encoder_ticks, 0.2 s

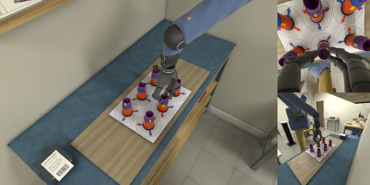R joints 15 123 -44 123 -52 13 -99, 374 -722 119, -1 0 -100, -87 -50 1, 29, tips 0 -27 176, 15 26 178, -15 24 177. Torso joints 705. Camera 583 -109 887, -9 -65 -76, -99 13 0
2217,3443,1544,3448,1455,2196,918,29,0,-27,176,15,26,178,-15,24,177,705

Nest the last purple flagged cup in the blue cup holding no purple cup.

2217,3443,1544,3448,1455,2196,918,14,0,-21,175,15,20,177,-15,21,177,705
